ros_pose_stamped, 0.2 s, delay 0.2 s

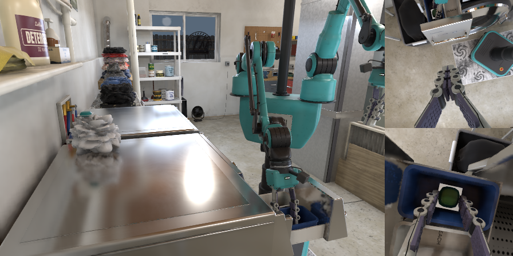R 682 186 889, 22 22 -95, 71 -71 -1, 43. L 467 367 1181, 18 -18 -97, -71 -71 0, 0. Camera 1401 271 1385, -83 -48 -28, -50 87 0
right_pose: {position: {x: 0.6822, y: 0.1859, z: 0.8893}, orientation: {x: -0.913, y: -0.377, z: -0.144, w: 0.062}}
right_gripper: {position: 0.0429}
left_pose: {position: {x: 0.4668, y: 0.3672, z: 1.1810}, orientation: {x: 0.916, y: -0.380, z: 0.121, w: 0.050}}
left_gripper: {position: 0.0000}

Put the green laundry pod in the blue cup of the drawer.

right_pose: {position: {x: 0.6818, y: 0.1862, z: 0.8877}, orientation: {x: -0.913, y: -0.377, z: -0.144, w: 0.062}}
right_gripper: {position: 0.0386}
left_pose: {position: {x: 0.4668, y: 0.3670, z: 1.1811}, orientation: {x: 0.916, y: -0.380, z: 0.121, w: 0.050}}
